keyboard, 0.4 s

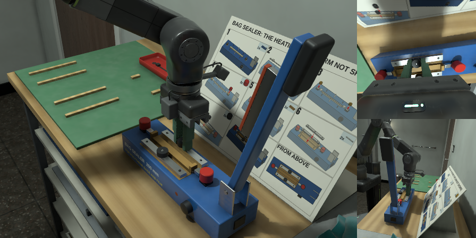R 14 493 656, 0 100 0, 55 0 -83, 23. Base. Camera 571, 0 55 83, 100 -1 0

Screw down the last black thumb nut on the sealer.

> z15
